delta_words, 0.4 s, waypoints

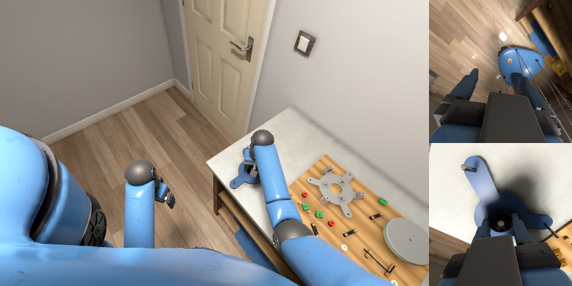R 166 805 402, 0 100 0, 99 0 -10, 48. L -201 726 240, 0 100 0, 95 0 -31, 94. Base. Camera 836, 0 83 56, 100 0 0

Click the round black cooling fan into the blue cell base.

R up 12 close 10 L right 1 away 1 B500500500
